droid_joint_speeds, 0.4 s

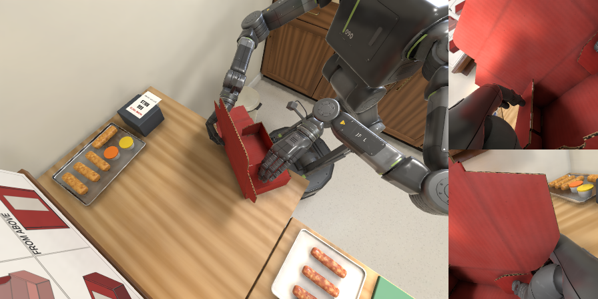R joints 56 21 -72 81 42 -26 87, 565 89 909, -1 84 -54, 100 -1 -3, 1, tips 15 33 123, 21 49 125, 3 49 124, -12 50 121, -27 48 109. L joints 60 54 -83 130 3 -94 81, 456 251 937, 34 29 -89, -91 -14 -39, 96, tips 14 13 122, 21 -94 127, 4 -106 125, -12 -107 121, -28 -105 102. Torso joints 322. Base. Camera 682 444 1539, -15 -45 -88, -94 34 -1

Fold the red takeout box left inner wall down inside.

[0.00, 0.00, 0.00, 0.01, 0.00, -0.01, 0.00, 1.00, 0.000, 0.000, 0.000, 0.000, 0.000, 0.000, 0.000, 0.000, 0.000, 0.000, 0.000, 0.000, 0.000, 0.000, 0.000, 0.12, -0.01, 0.06, -0.17, 0.47, 0.08, -0.15, 0.00, 0.000, 0.000, 0.000, 0.000, -0.007, 0.000, 0.000, 0.000, 0.000, 0.000, 0.000, 0.000, 0.000, 0.000, 0.000, -0.003, 0.000, 0.000, 0.000]
